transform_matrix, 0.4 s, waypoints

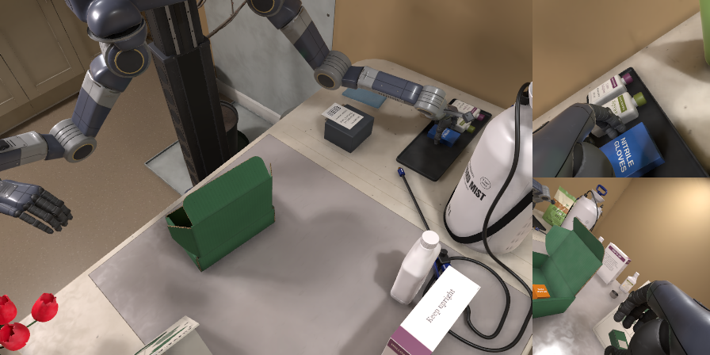R 274 -522 1000, 37 29 -88, 69 55 47, 31, tips 15 24 125, 21 70 126, 4 69 125, -13 70 121, -28 72 109. L 520 561 776, 9 8 -99, 21 -98 -6, 68, tips 15 -5 124, 24 -88 125, 6 -88 125, -10 -40 66, -21 -39 59. Base. Camera 981 -417 1719, -55 34 -76, 59 81 -6
right matrix: -0.617 0.695 0.369 0.274 0.787 0.545 0.289 -0.522 0.000 0.469 -0.883 1.000; gripper: 0.031; thumb: 0.015 0.024 0.125; index: 0.021 0.070 0.126; middle: 0.004 0.069 0.125; ring: -0.013 0.070 0.121; little: -0.028 0.072 0.109
left matrix: 0.973 0.215 0.090 0.520 0.208 -0.975 0.077 0.561 0.104 -0.056 -0.993 0.776; gripper: 0.068; thumb: 0.015 -0.005 0.124; index: 0.024 -0.088 0.125; middle: 0.006 -0.088 0.125; ring: -0.010 -0.040 0.066; little: -0.021 -0.039 0.059
base: 0.000 0.000 0.000

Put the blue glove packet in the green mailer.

right matrix: -0.617 0.692 0.374 0.274 0.787 0.542 0.295 -0.522 0.002 0.476 -0.879 1.000; thumb: 0.016 0.024 0.125
left matrix: 0.973 0.215 0.090 0.520 0.208 -0.975 0.076 0.561 0.104 -0.055 -0.993 0.769; gripper: 0.067; thumb: 0.015 -0.007 0.124; index: 0.024 -0.086 0.125; middle: 0.006 -0.086 0.125
